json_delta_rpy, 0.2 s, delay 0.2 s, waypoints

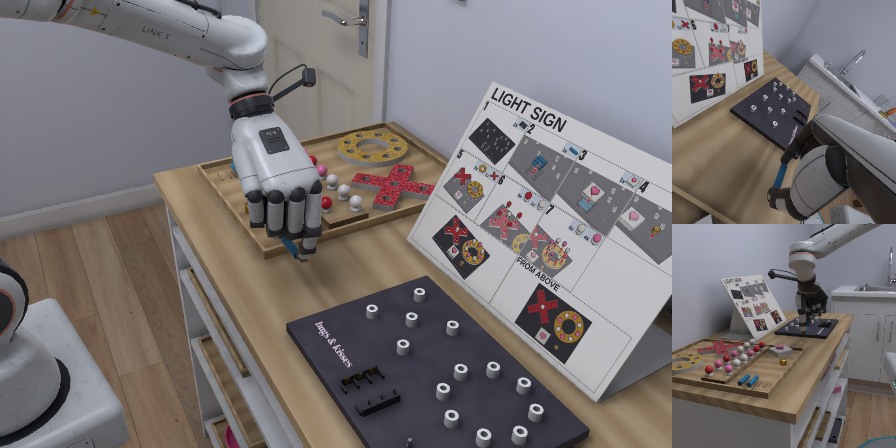R 495 -57 82, 0 1 -100, -14 -99 -1, 27, tips 21 33 177, 21 99 178, 9 63 91, -14 60 81, -31 58 74. Base. Camera 51 -742 639, 51 67 -54, 79 -61 0

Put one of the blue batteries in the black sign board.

{"arm": {"position": {"x": -13.3, "y": -43.4, "z": 0.3}, "rotation": {"roll": -0.8, "pitch": 0.1, "yaw": 0.6}, "grip": 0.08, "thumb": {"thumb_x": 0.2, "thumb_y": 7.0, "thumb_z": -1.1}, "index": {"index_x": 0.4, "index_y": -6.8, "index_z": -0.4}, "middle": {"middle_x": 0.0, "middle_y": -0.8, "middle_z": 0.6}, "ring": {"ring_x": -0.4, "ring_y": -0.4, "ring_z": 0.1}, "little": {"little_x": 0.8, "little_y": -0.3, "little_z": 0.8}}, "base": {"forward": 0.0, "left": -0.1, "turn_left": 0.0}}
